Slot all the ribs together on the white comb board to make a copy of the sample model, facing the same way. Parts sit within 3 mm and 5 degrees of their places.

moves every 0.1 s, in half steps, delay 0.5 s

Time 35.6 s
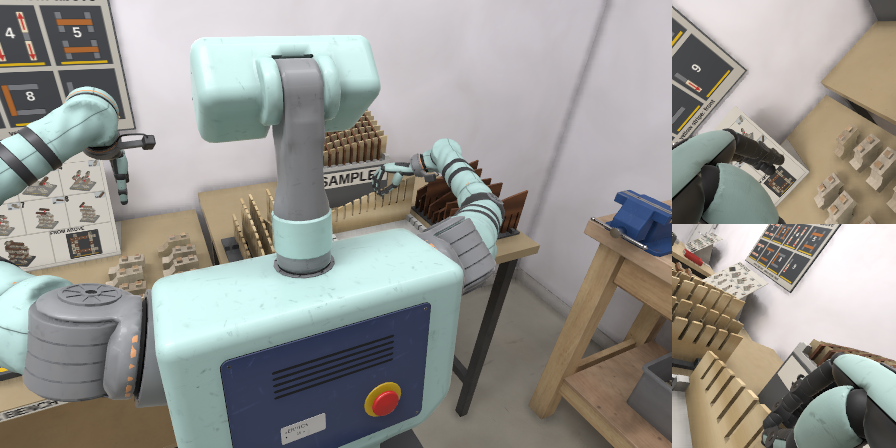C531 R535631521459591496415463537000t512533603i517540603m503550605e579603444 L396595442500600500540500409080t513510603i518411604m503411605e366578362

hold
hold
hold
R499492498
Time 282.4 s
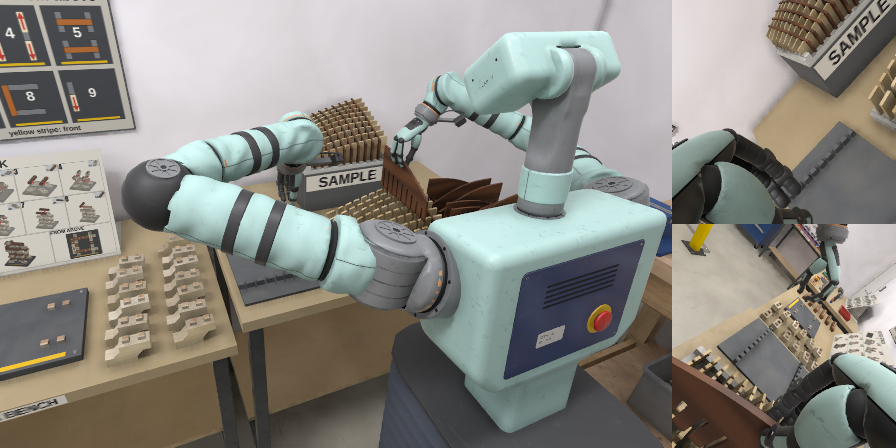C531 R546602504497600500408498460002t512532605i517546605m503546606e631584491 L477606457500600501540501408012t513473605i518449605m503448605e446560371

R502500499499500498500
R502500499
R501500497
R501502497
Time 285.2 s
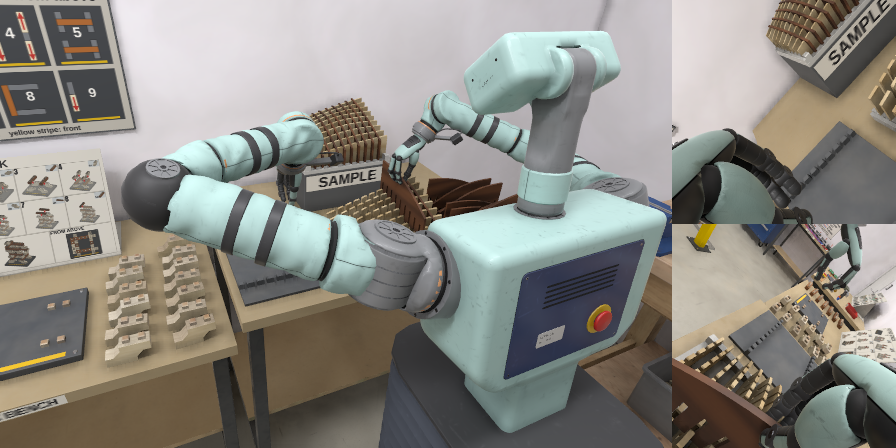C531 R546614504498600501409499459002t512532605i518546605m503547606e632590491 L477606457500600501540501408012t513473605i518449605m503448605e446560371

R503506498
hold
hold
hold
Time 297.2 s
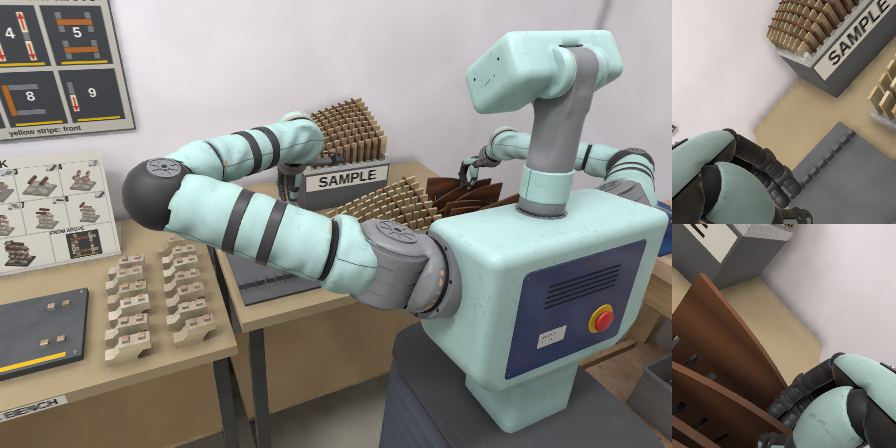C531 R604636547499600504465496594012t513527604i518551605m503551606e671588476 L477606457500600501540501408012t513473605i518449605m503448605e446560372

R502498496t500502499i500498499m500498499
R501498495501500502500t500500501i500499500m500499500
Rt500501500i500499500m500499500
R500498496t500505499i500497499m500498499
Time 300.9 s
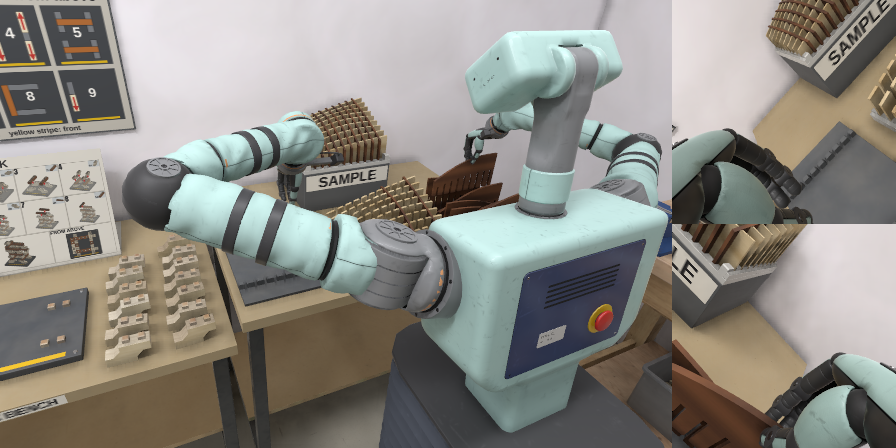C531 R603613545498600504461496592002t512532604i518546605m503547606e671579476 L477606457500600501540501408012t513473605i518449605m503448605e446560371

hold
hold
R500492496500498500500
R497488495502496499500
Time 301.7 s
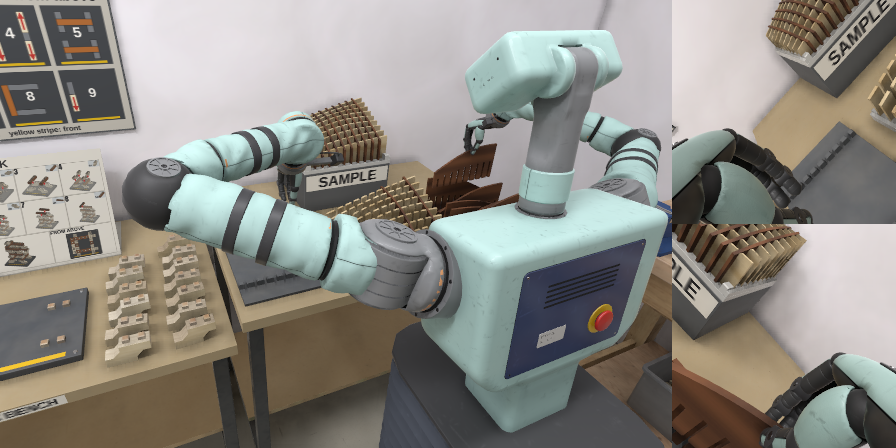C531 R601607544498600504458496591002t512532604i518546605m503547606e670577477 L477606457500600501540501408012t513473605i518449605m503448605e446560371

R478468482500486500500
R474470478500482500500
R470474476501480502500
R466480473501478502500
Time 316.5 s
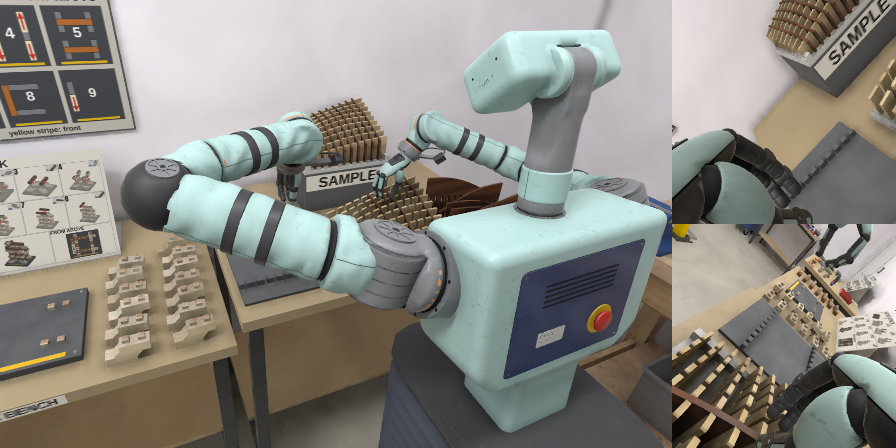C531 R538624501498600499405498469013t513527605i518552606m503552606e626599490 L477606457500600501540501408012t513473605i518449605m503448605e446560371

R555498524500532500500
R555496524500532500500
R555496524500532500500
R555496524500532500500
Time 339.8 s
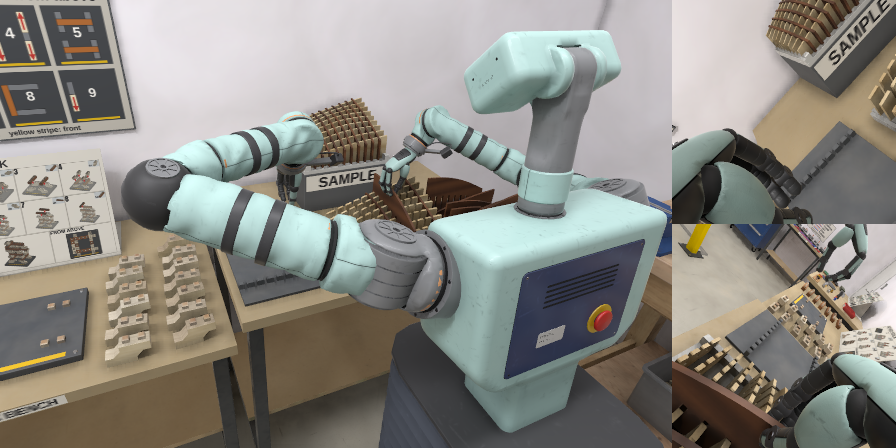C531 R541622502496600496408495461002t512532605i517546605m504546606e626602489 L477606457500600501540501408012t513473605i518449605m503448605e446560371

R503498498
R502500496502502499500
R502502496
R503504498502500499500
R502506499
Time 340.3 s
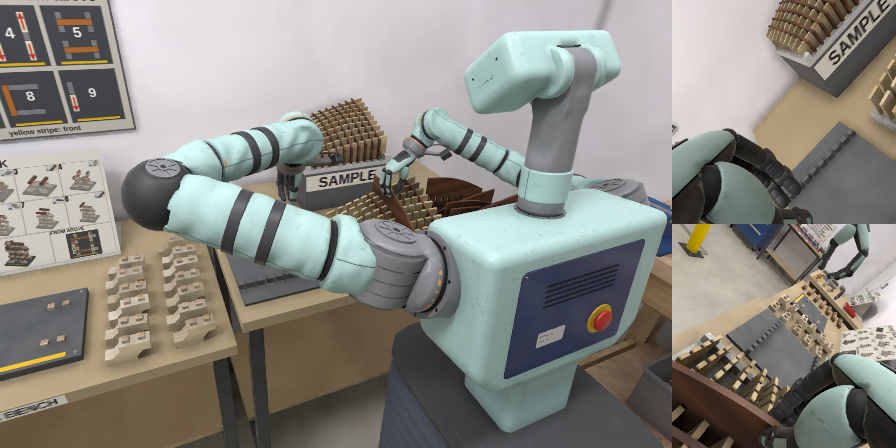C531 R541623502496600496408495461002t512532605i517546605m504546606e626603489 L477606457500600501540501408012t513473605i518449605m503448605e446560371

R501506497
R501506497
R501504497
R502504499
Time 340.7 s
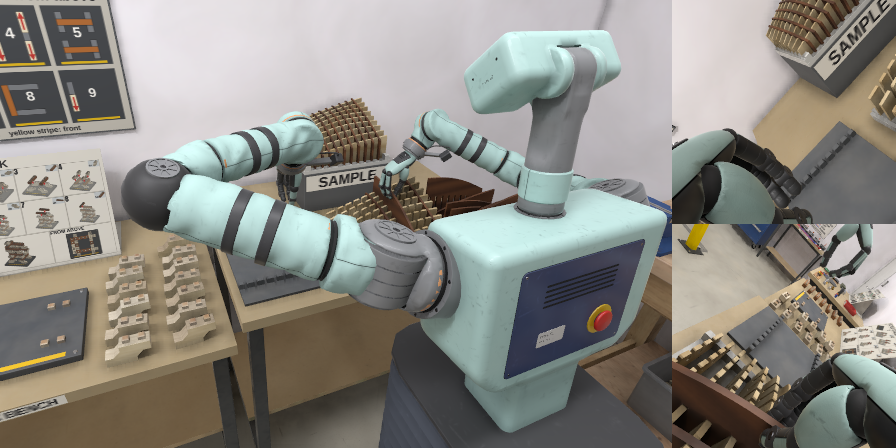C531 R541624502497600497408496461002t512532605i517546605m504546606e626603489 L477606457500600501540501408012t513473605i518449605m503448605e446560371

R502504499
R501504497
R502506496
R503506498
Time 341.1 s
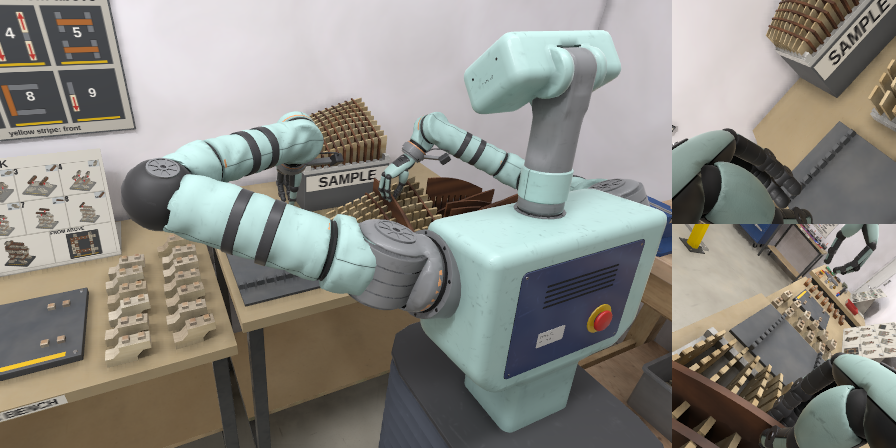C531 R541626502497600497408496461002t512532605i517546605m504546606e626605488 L477606457500600501540501408012t513473605i518449605m503448605e446560371

R502506499
R502506499t502509497i500494498
R502504499
R501502497
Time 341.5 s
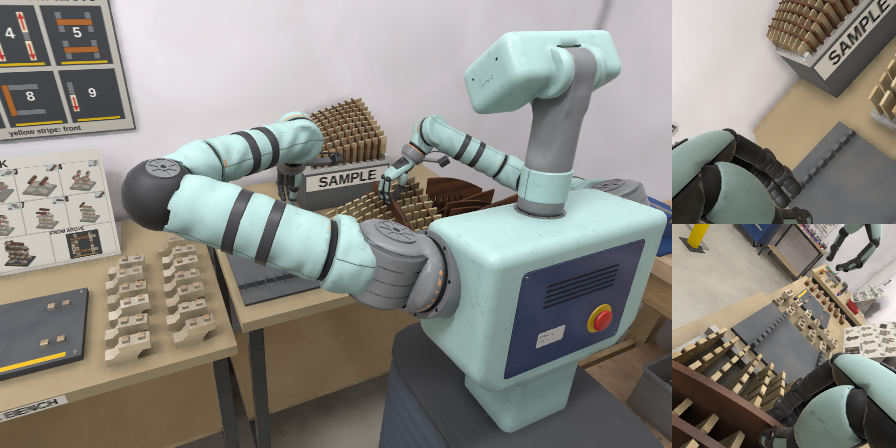C531 R540628502497600497408496461002t512532605i517546605m504546606e626606488 L477606457500600501540501408012t513473605i518449605m503448605e446560371

hold
hold
Ri500495498
Rt500504499i500498499m500498499
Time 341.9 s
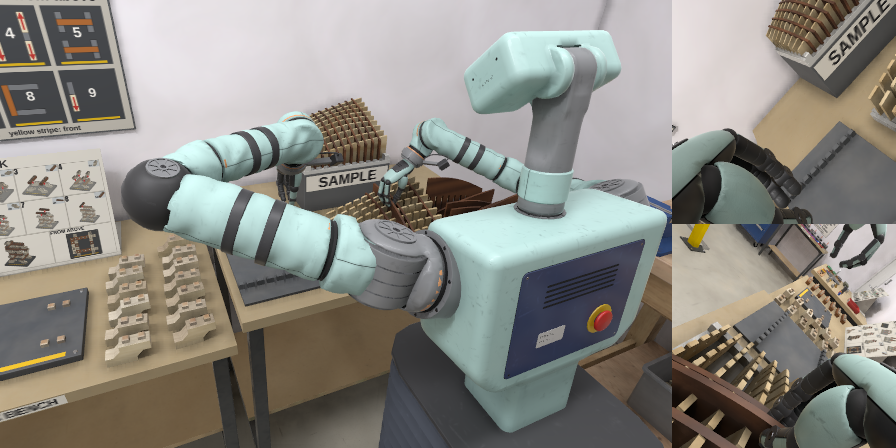C531 R540630502497600497408496461002t512532605i517546605m504546606e626607488 L477606457500600501540501408012t513473605i518449605m503448605e446560371

Rt500499500i500501500m500501500
hold
Rt500498500i500502500m500502500
Rt500498500i500502500m500503500
Rt500497500i500504500m500504500
Ri500504500m500504500
hold
Rm500501499
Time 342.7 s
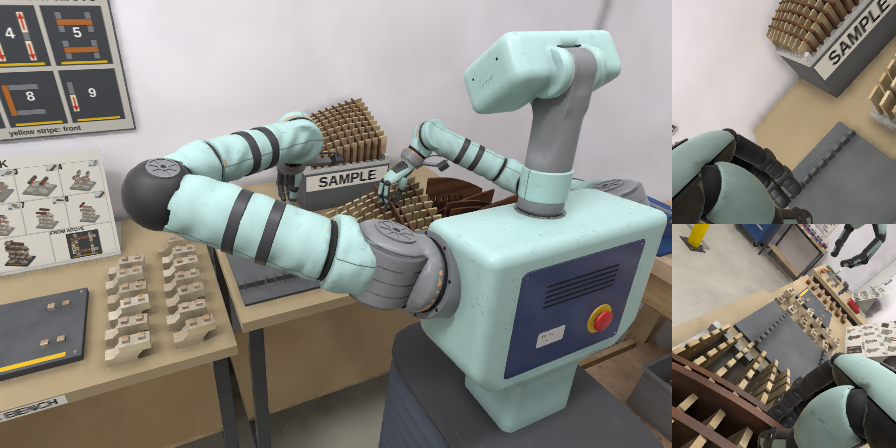C531 R540630502497600498408496461005t512530605i517547605m504547606e626607488 L477606457500600501540501408012t513473605i518449605m503448605e446560371

hold
hold
hold
R503496498
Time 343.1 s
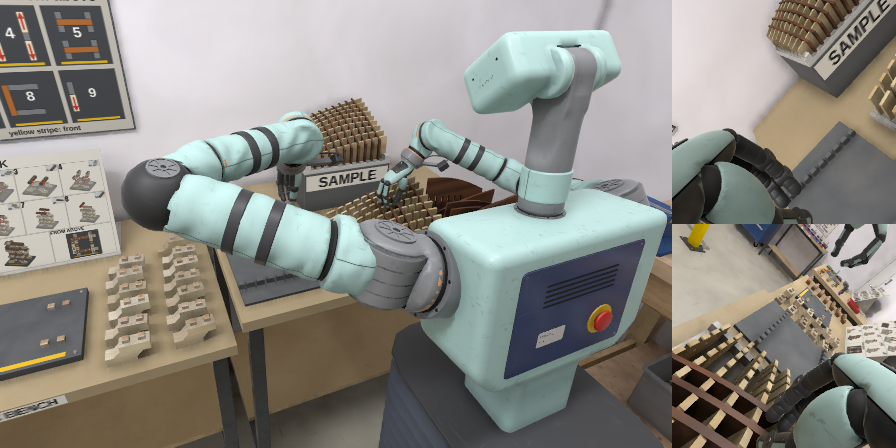C531 R540630502497600497408496461010t512527605i517550605m504551606e626607488 L477606457500600501540501408012t513473605i518449605m503448605e446560371

R503494498
R502494499
hold
R502496499
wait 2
R502496499
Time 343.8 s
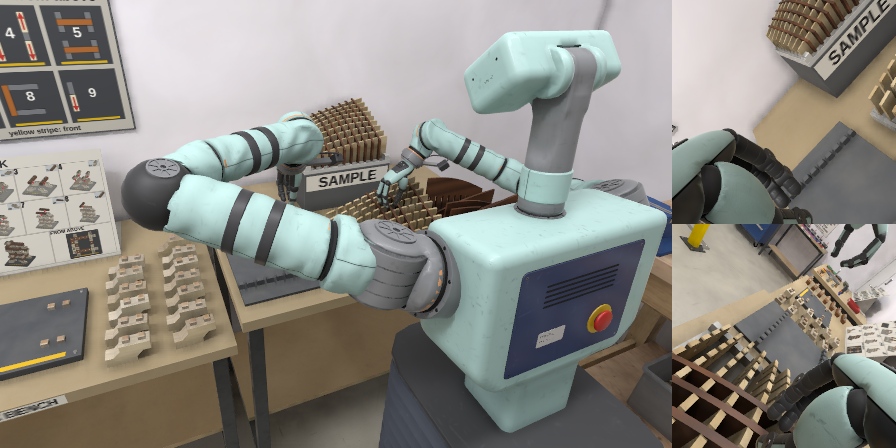C531 R541630502497600497408496461012t512527605i518552605m504551605e627607488 L477606457500600501540501408012t513473605i518449605m503448605e446560371

R502490499
R503484498500502500500
R506474499
R511468503500504500500
R518470508502512499500
R528476512502518499500
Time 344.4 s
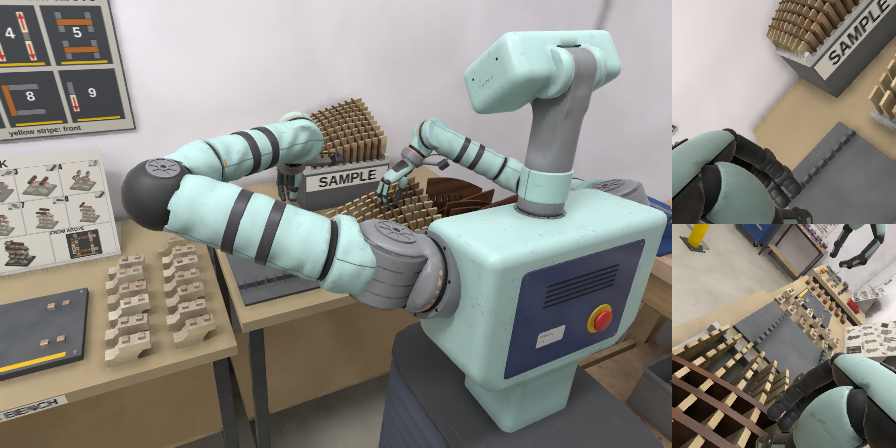C531 R540630502497600497408496461012t512527605i518552605m504551605e626607488 L477606457500600501540501408012t513473605i518449605m503448605e446560371

R535484517500522500500
R540492521498526501500
R546496524500530500500
R550498527500532500500
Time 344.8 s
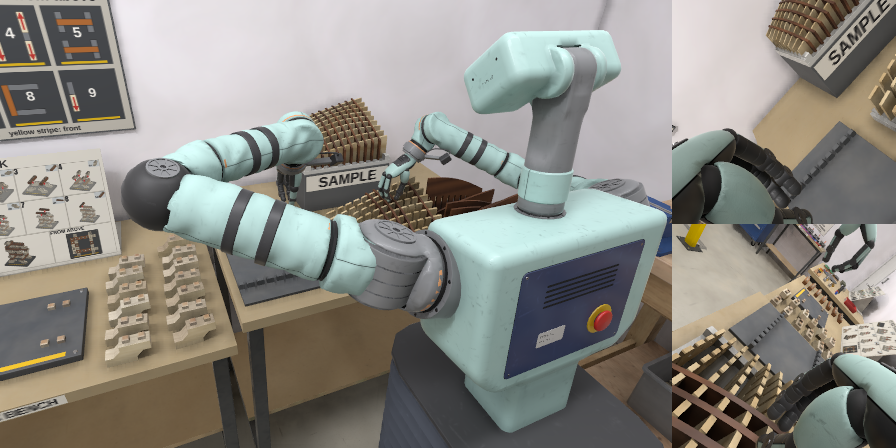C531 R541625502497600497407496463012t512527605i518552605m504551605e627604489 L477606457500600501540501408012t513473605i518449605m503448605e446560371

R548496528500532500500
R549498529500532500500
R549500529502534499500
R548500528502534499500
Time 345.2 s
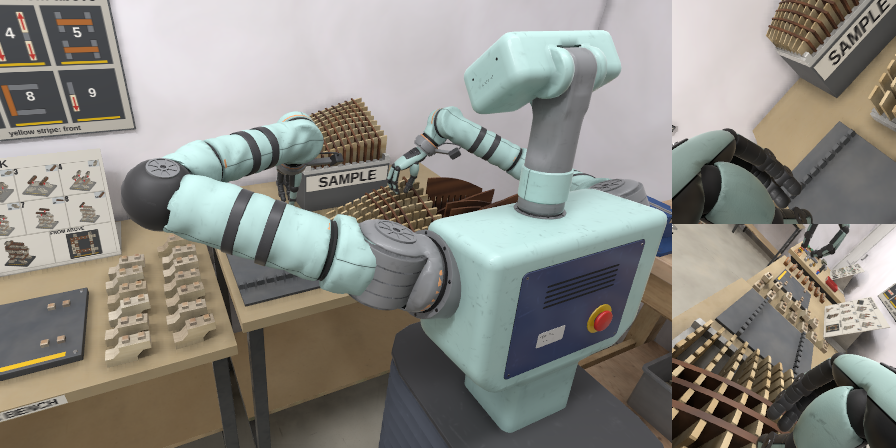C531 R548622506497600498402497479012t512527605i518552605m504551605e635602488 L477606457500600501540501408012t513473605i518449605m503448605e446560371

R550500527500532500500
R550502527500532500500e535502485
R551508528502534499500
R550510527502534499500
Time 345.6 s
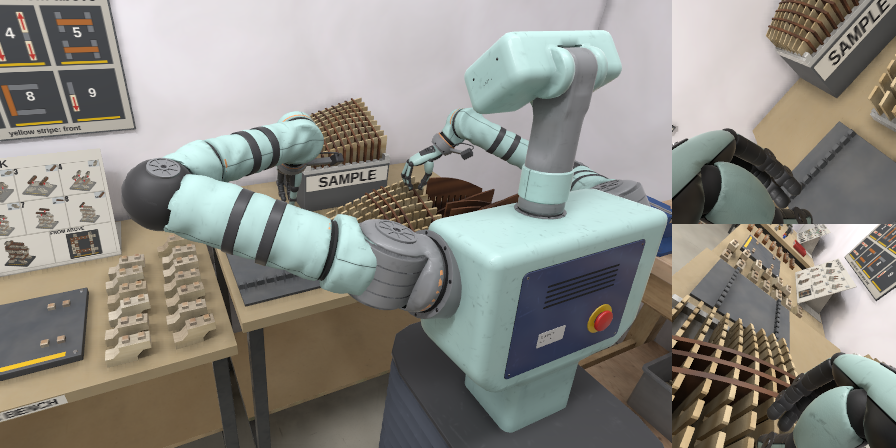C531 R559622513497600499400497504012t512527605i518552605m504551605e647601486 L477606457500600501540501408012t513473605i518449605m503448605e446560371

R546514524500532500500
R544516525500532500500
R547518526502534499500
R549518525502534499500
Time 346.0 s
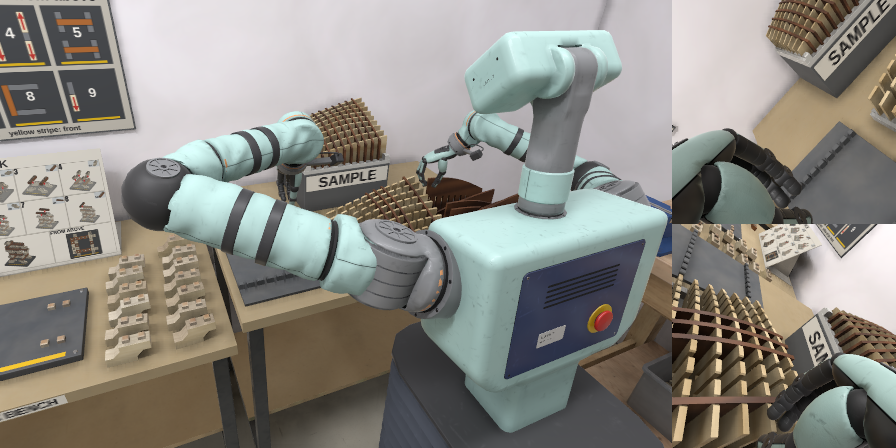C531 R570623520497600500404497529012t512527605i518552605m504551605e657600483 L477606457500600501540501408012t513473605i518449605m503448605e446560371

R547518526502532499500
R545518527500532500500
R545518527500534500500
R545516527502534499500
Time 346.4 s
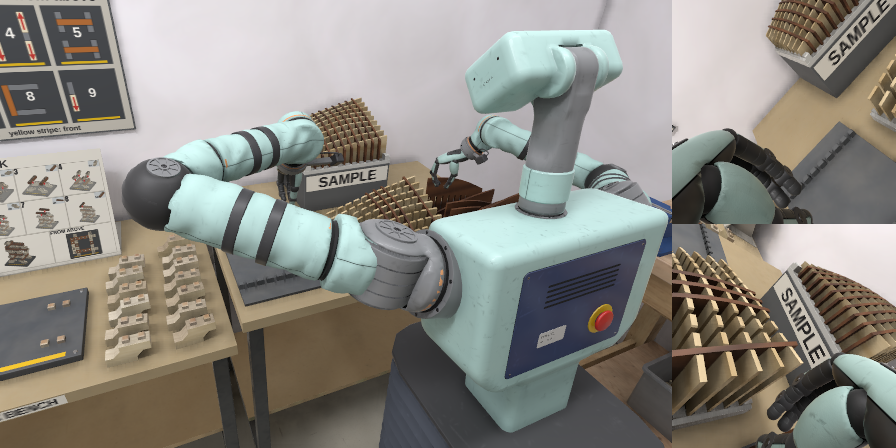C531 R580626526497600501415497553012t512527605i518552605m504551605e664599479 L477606457500600501540501408012t513473605i518449605m503448605e446560371

R543516524502530499500
R539514519502526499500
R535512517502524499500
R530510513502520499500
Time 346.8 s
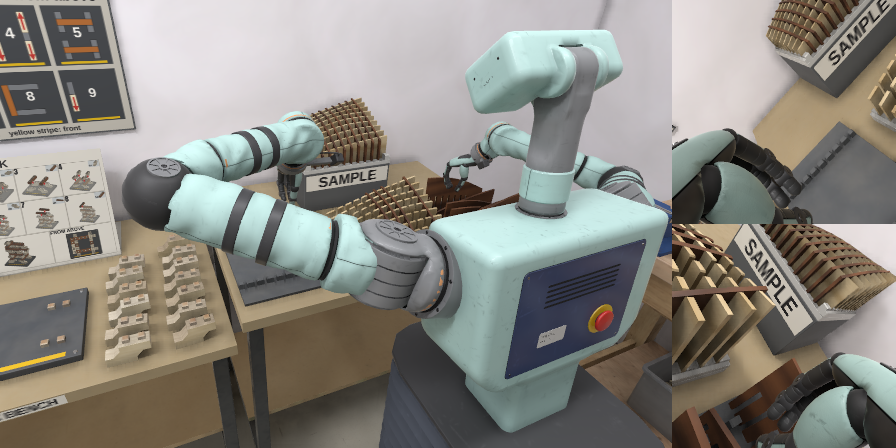C531 R591631532498600502431497573012t512527605i518552605m504551605e670599476 L477606457500600501540501408012t513473605i518449605m503448605e446560371

R524508509500516500500
R518506508500512500500
R513502506502508499500
R506500503500506500500
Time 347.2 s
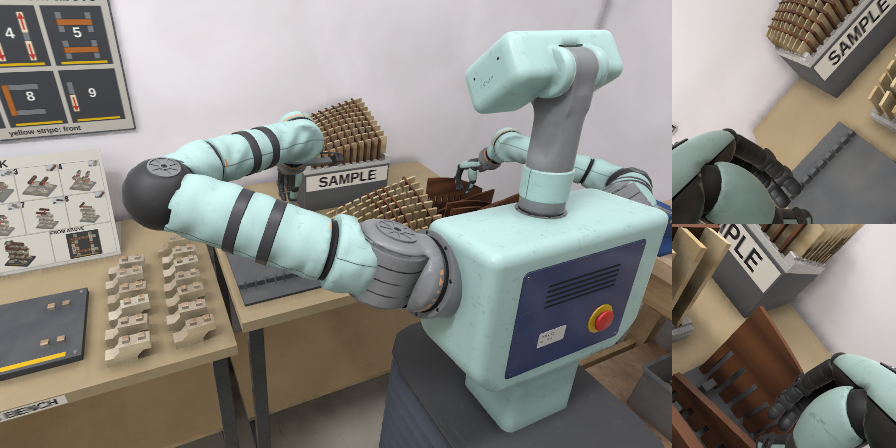C531 R600635538499600503450496587012t512527605i518552605m504551605e673599473 L477606457500600501540501408012t513473605i518449605m503448605e446560372

hold
hold
hold
R501496497
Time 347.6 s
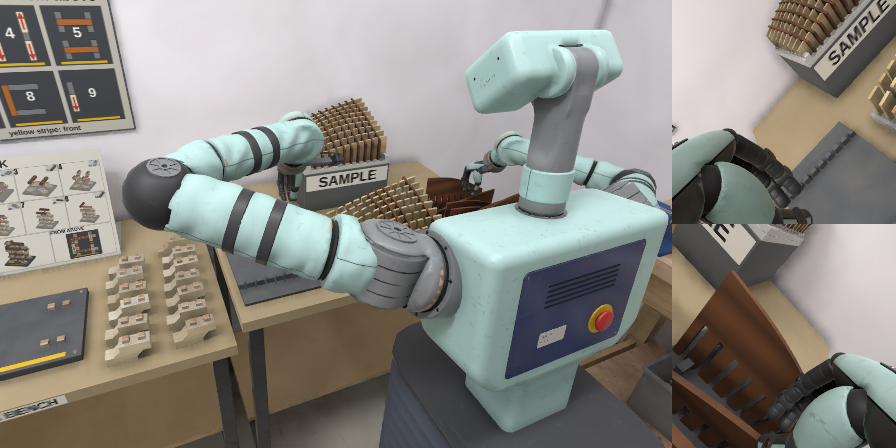C531 R606638541499600504462496592012t512527605i518552605m504551605e674599472 L477606457500600501540501408012t513473605i518449605m503448605e446560372

hold
R499496498
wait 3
R501502497
R501506497503502501500
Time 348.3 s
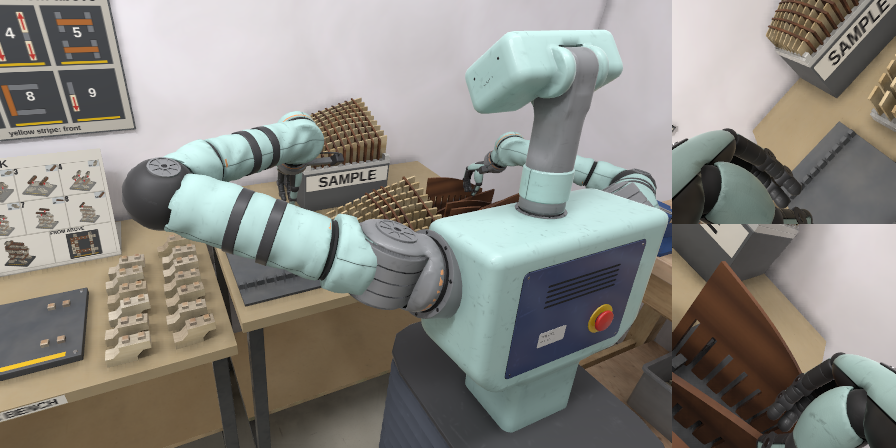C531 R607638542499600504464496593012t512527605i518552605m504551605e674599472 L477606457500600501540501408012t513473605i518449605m503448605e446560372

R501508497
R501510497
R502510499
R500508500
R499508498
R501508497
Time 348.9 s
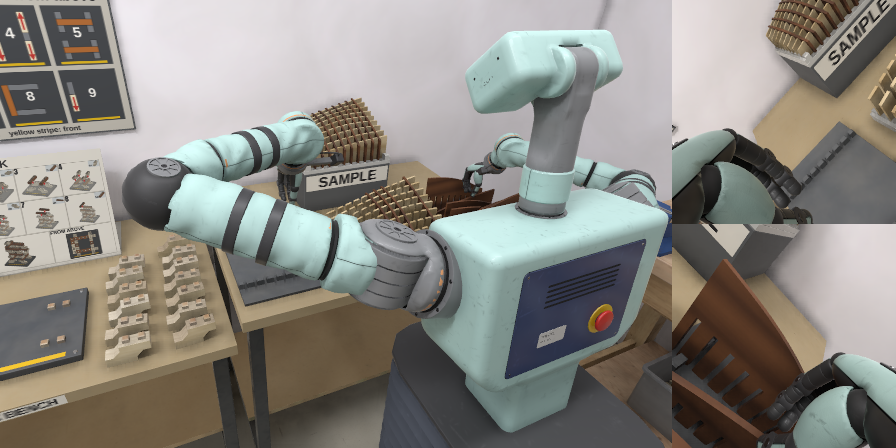C531 R607639542499600504465496594012t512527605i518552605m504551605e674600472 L477606457500600501540501408012t513473605i518449605m503448605e446560372

R501508497
R501508497
R501504497
hold
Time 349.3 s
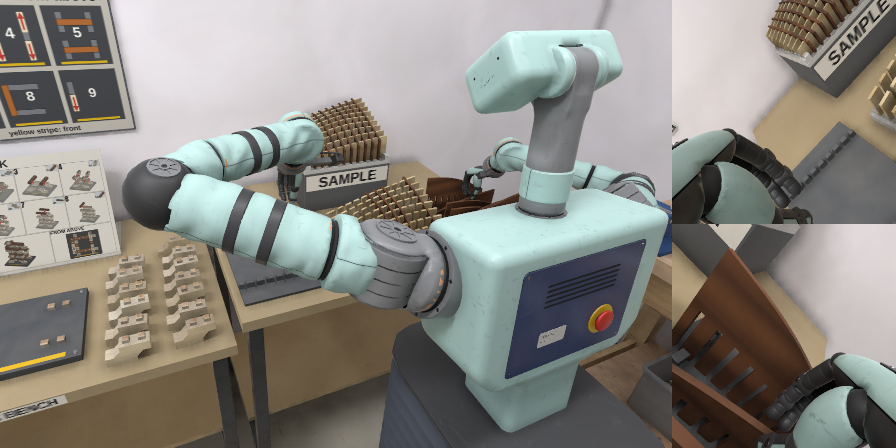C531 R607642542499600505465495594012t512527605i518552605m504551605e674601472 L477606457500600501540501408012t513473605i518449605m503448605e446560372

R499498498
hold
hold
Rt501507500i500495500m499496500
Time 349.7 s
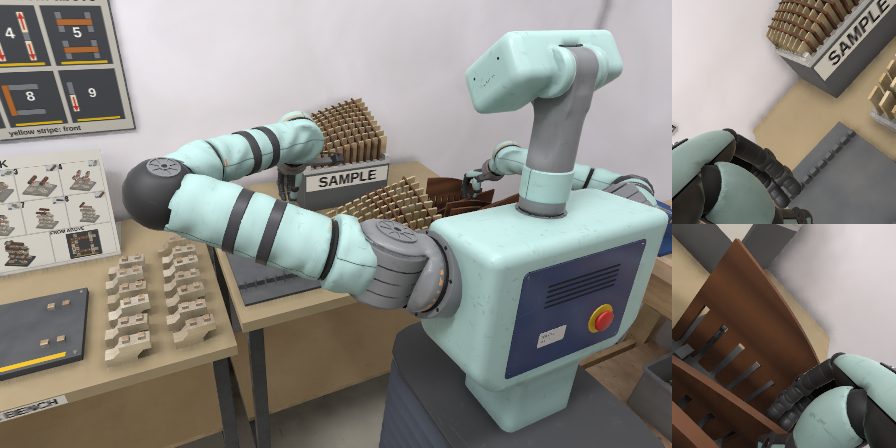C531 R607644542499600505465495594012t512527605i518552605m504551605e674602471 L477606457500600501540501408012t513473605i518449605m503448605e446560372

hold
Ri500495500m500495500
Rt500506499i500494500m500495500
Rt500504499i500498500m500499500
Rt500508497i500496498m500499499
R501498497t501511496i500495497m500498498
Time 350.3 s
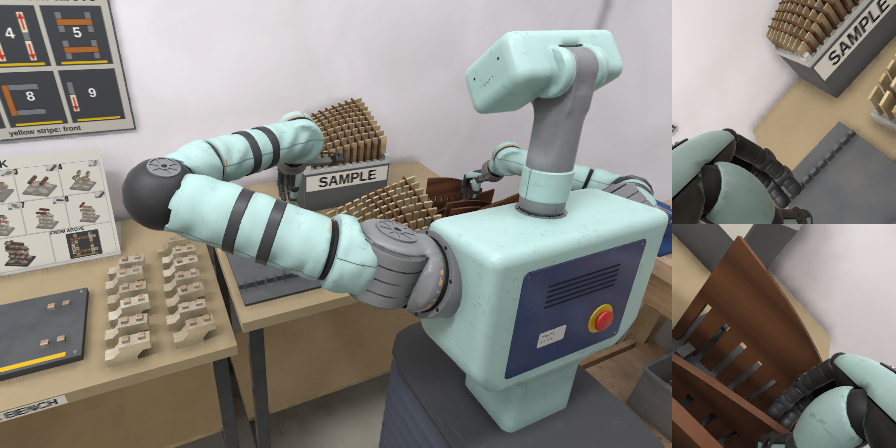C531 R607645542499600505465495594011t512528605i518551605m504551605e674603471 L477606457500600501540501408012t513473605i518449605m503448605e446560372

hold
Rt501510497i499493498m500496499
hold
hold
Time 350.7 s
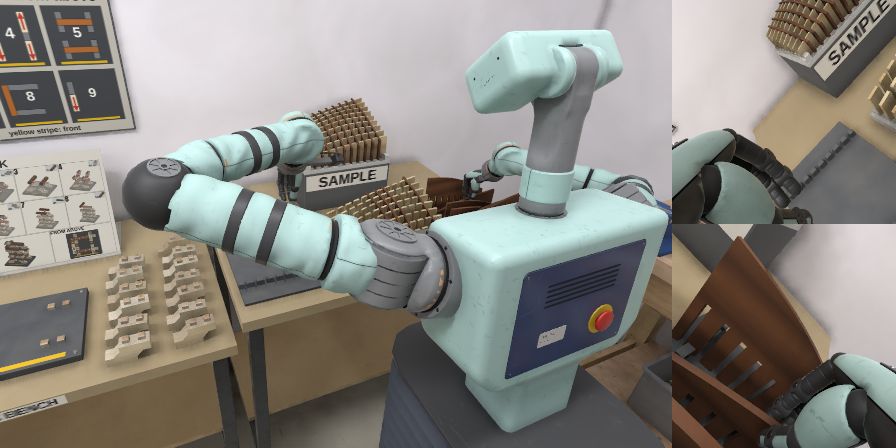C531 R607645542499600505465495594003t513531605i518547606m503547606e674603471 L477606457500600501540501408012t513473605i518449605m503448605e446560372

R501494497
R501490497
R499484498
R499476498
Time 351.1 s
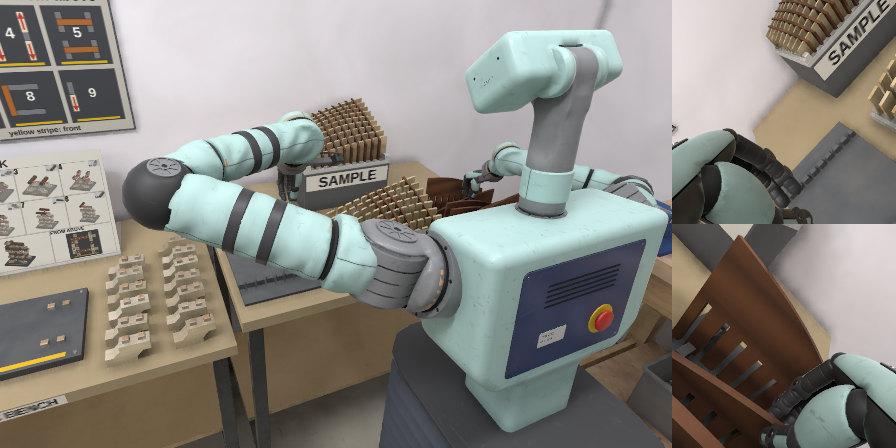C531 R607645542499600505465495594002t513533605i518547606m503548606e674603471 L477606457500600501540501408012t513473605i518449605m503448605e446560372

R500468496500498500500
R497462495
R495458496500498500500
R494456494
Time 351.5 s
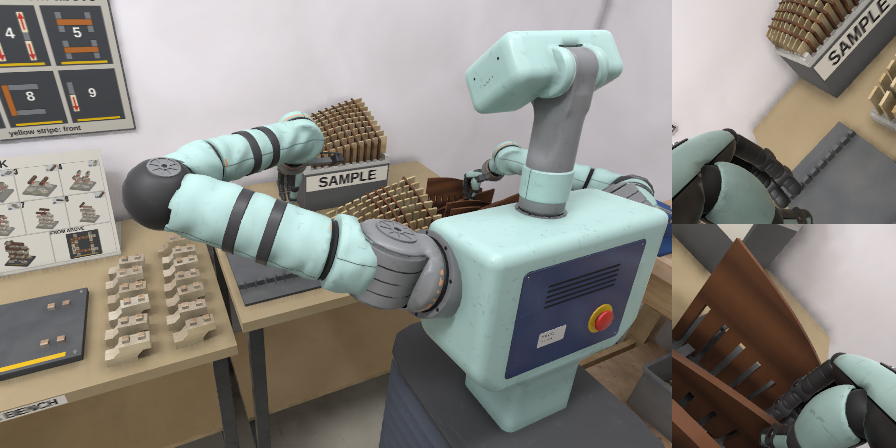C531 R607644542499600505465495594002t513533605i517546606m503548606e674602471 L477606457500600501540501408012t513473605i518449605m503448605e446560372

R493454495500496500500
R491458496500494500500
R492462493
R492466493500498500500
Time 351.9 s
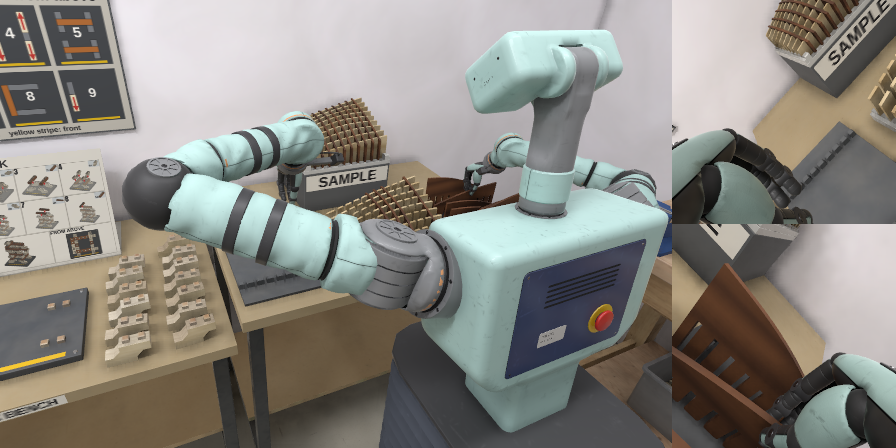C531 R606637541499600504464495593002t513533605i517547606m503548606e674599472 L477606457500600501540501408012t513473605i518449605m503448605e446560372

R494474494500496500500
R495482496
hold
R501496497
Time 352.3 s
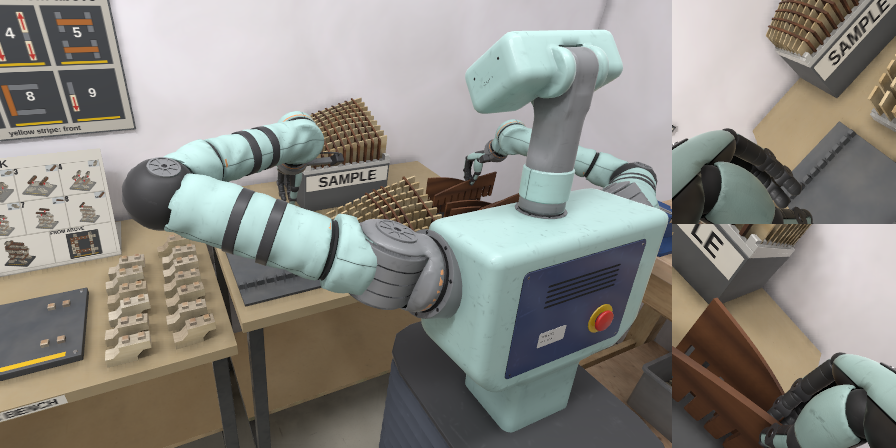C531 R604629541499600504461496592002t513533605i517547606m503548606e674595473 L477606457500600501540501408012t513473605i518449605m503448605e446560372

hold
hold
R501492497
R500488496
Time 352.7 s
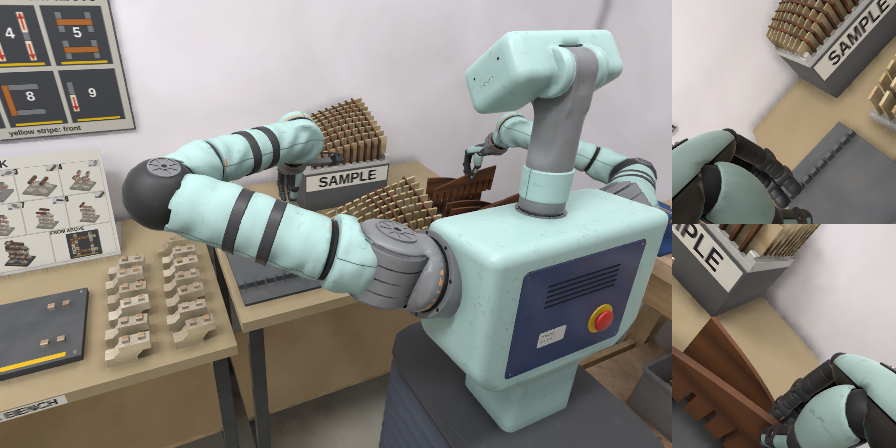C531 R603624540499600504460495591002t513533605i517547606m503548606e673593474 L477606457500600501540501408012t513473605i518449605m503448605e446560372

R497480495500498500500
R494474494m501496498
R492468493500496500500
R490462494500494500500
R486454492501494502500
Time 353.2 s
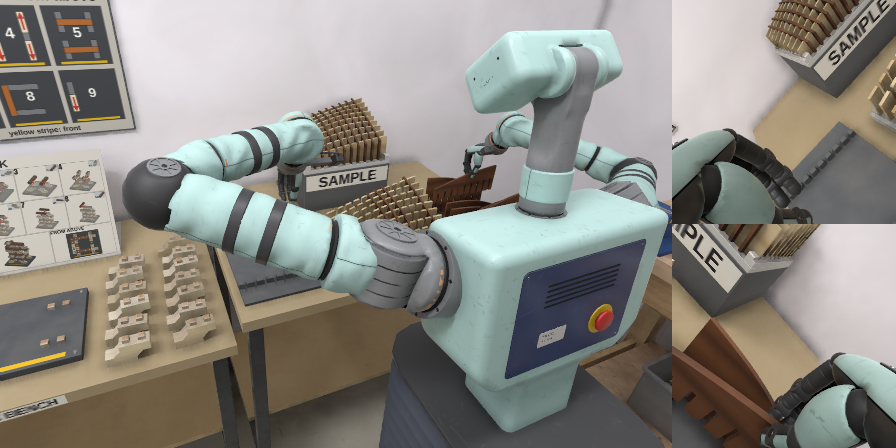C531 R603624540499600504460496591002t513533605i517547606m503548606e673593474 L477606457500600501540501408012t513473605i518449605m503448605e446560372

R484452488500492500500
R475452484500488500500
R463458480500482500500
R454470471500478500500
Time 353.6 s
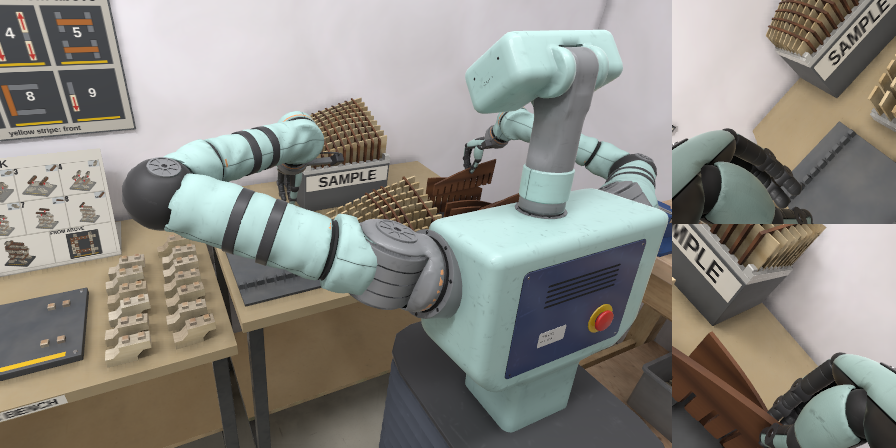C531 R602618539499600504457496590002t513533605i517547606m504547606e673591475 L477606457500600501540501408012t513473605i518449605m503448605e446560372

R446480466501474502500
R443486466501472502500
R444488467501472502500
R446490466500470500500e464516518
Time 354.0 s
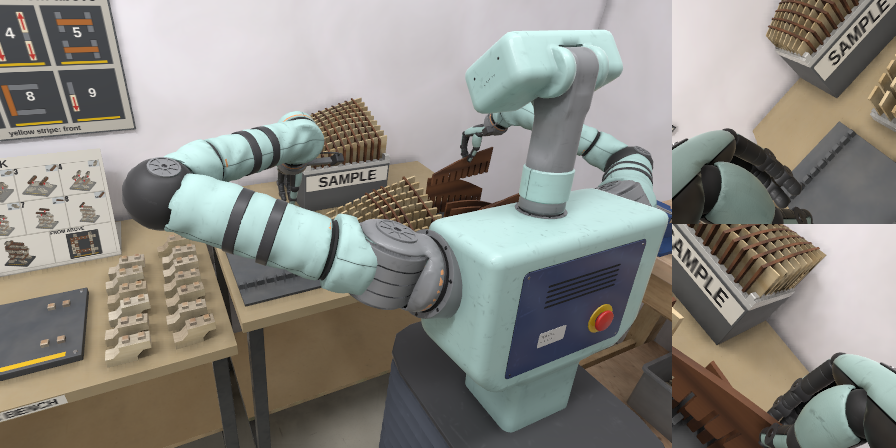C531 R597609537498600504450495587002t513533605i517547606m504547605e670587477 L477606457500600501540501408012t513473605i518449605m503448605e446560372

R446490466500470500500
R445490465501472502500
R445488465501472502500
R446488466498472501500
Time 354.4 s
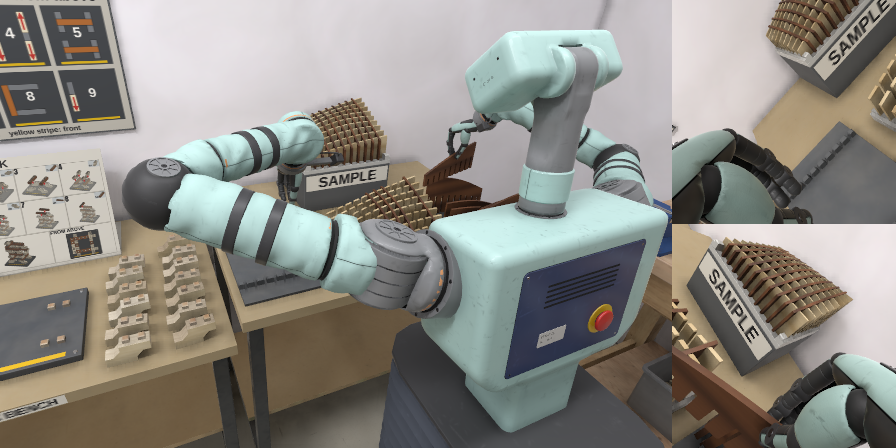C531 R585605530497600504434495575002t513533605i517547606m504547605e665587480 L477606457500600501540501408012t513473605i518449605m503448605e446560372

R447490468500472500500
R444492467501472502500
R443494466501472502500
R445494465500472500500
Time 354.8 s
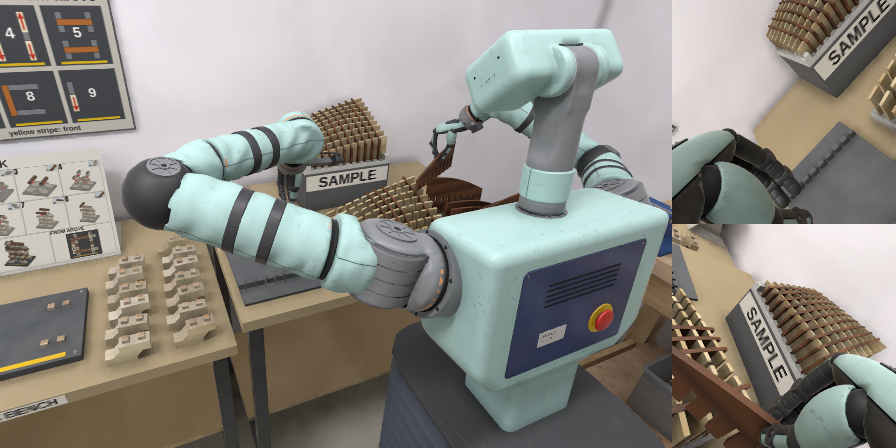C531 R572603523496600504419494558002t513533605i517547606m504547605e657589484 L477606457500600501540501408012t513473605i518449605m503448605e446560372

R445496465498472501500
R445500465499472503500
R446506466501472502500e444522507
R443512466501472502500
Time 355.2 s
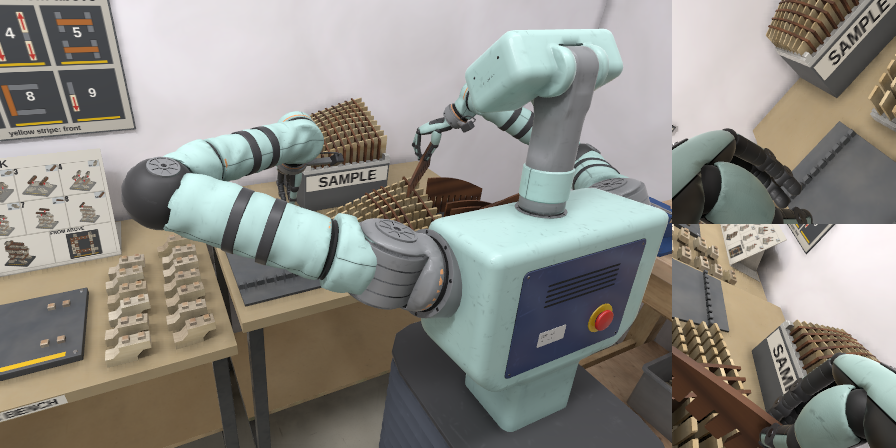C531 R559602516495600503408494539002t513533605i517547606m504547605e648590487 L477606457500600501540501408012t513473605i518449605m503448605e446560371

R444516467501472502500
R443520466501472502500
R442522464500472500500
R444522467500472500500
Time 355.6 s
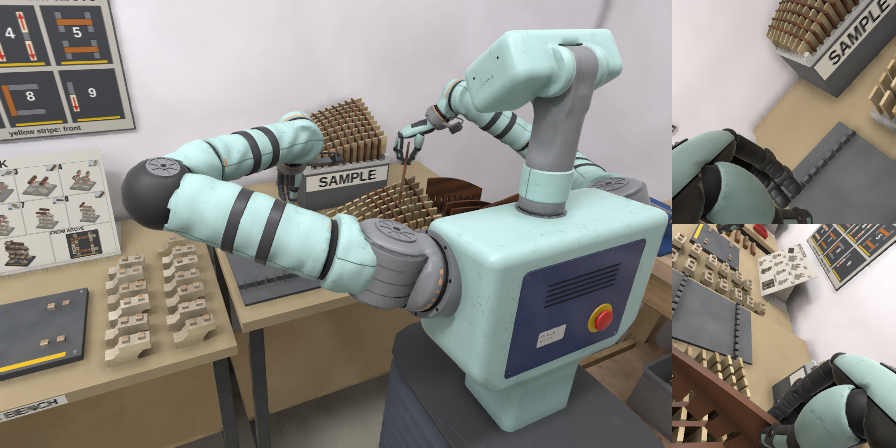C531 R547602508494600502402494519002t513533605i517547606m504547605e637591490 L477606457500600501540501408012t513473605i518449605m503448605e446560371

R448522470501472502500
R454522471501474502500
R457520474501478502500
R464520477501482502500
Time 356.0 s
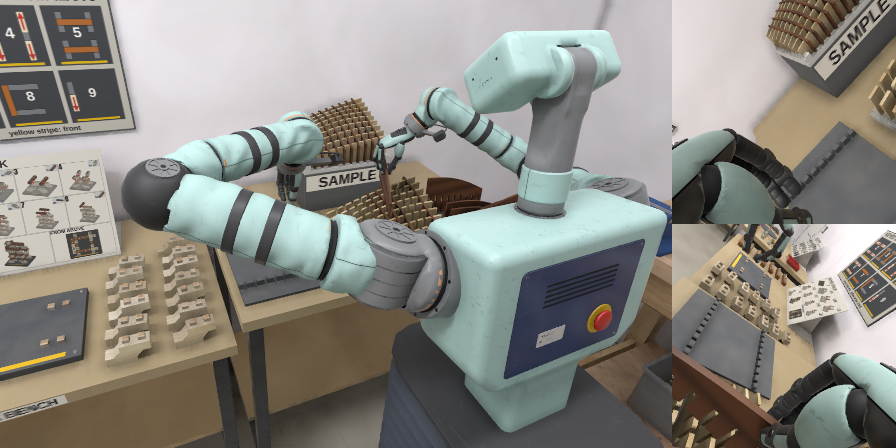C531 R533607501494600501400494497002t513533605i517547606m504547605e625596490 L477606457500600501540501408012t513473605i518449605m503448605e446560371

R468522481501484502500
R475522484501486502500
R483520487501490502500
R490518490500494500500t502510497i500493497
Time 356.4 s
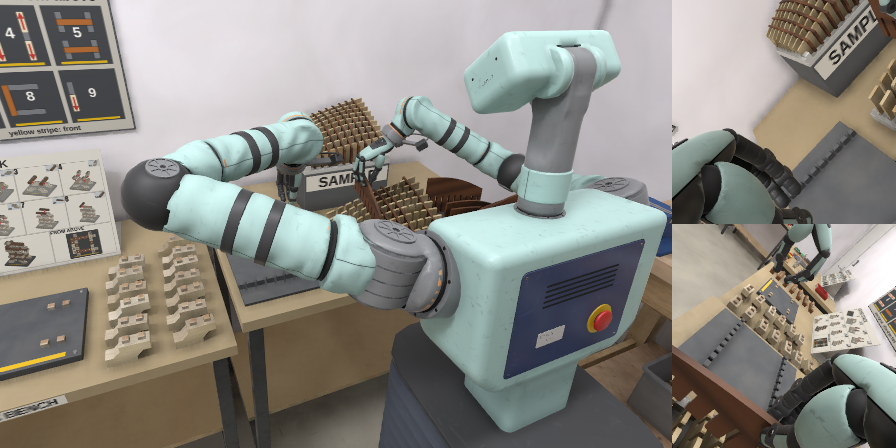C531 R522613495494600499403494476002t513533605i517547606m504547605e613599489 L477606457500600501540501408012t513473605i518449605m503448605e446560371

R496514493500496500500
R500510496
R501504497
R501500497
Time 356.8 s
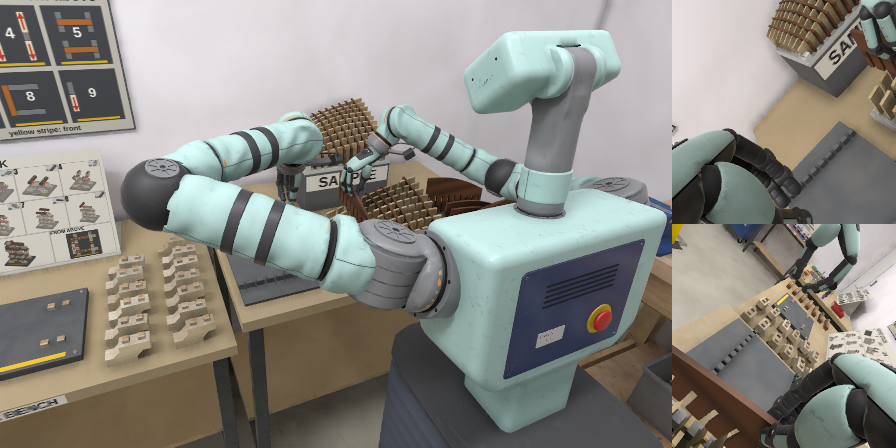C531 R514618491493600499407493465002t513533605i517547606m504547605e604601486 L477606457500600501540501408012t513473605i518449605m503448605e446560371

hold
hold
hold
hold
